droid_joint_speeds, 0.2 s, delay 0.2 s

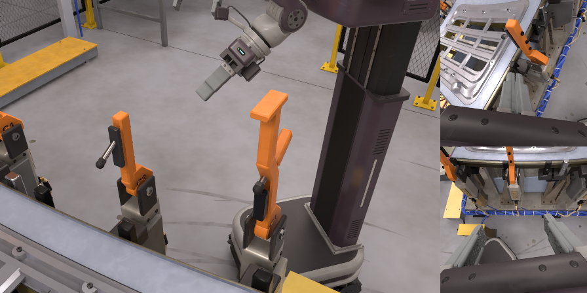R joints 9 -6 69 107 105 39 13, 366 -101 1120, 39 56 -73, 83 -56 1, 94. L joints 9 45 27 131 -2 -73 135, 429 238 1068, 76 8 -65, -37 -76 -53, 1. Torso joints 923. Camera 615 962 1507, -23 -76 -61, -96 28 2

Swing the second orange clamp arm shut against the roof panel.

[0.00, 0.00, 0.00, 0.00, 0.00, 0.00, 0.00, 0.00, -0.47, 0.34, -0.52, -0.69, 1.13, 1.41, -0.93, 1.00, 0.000]
